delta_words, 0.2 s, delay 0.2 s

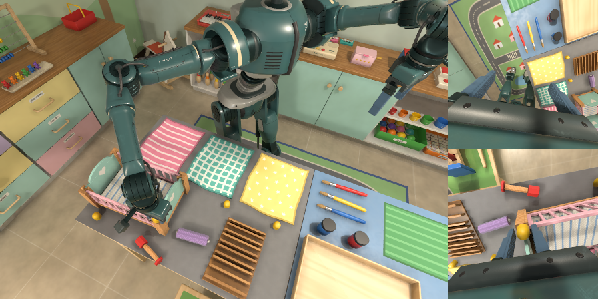R -187 704 248, -1 100 1, -94 -1 35, 33. L 465 416 475, 0 100 0, -84 0 -55, 110. Base. Camera 846, 3 81 59, 100 -4 0

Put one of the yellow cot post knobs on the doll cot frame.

R up 2 close 33 B500500500
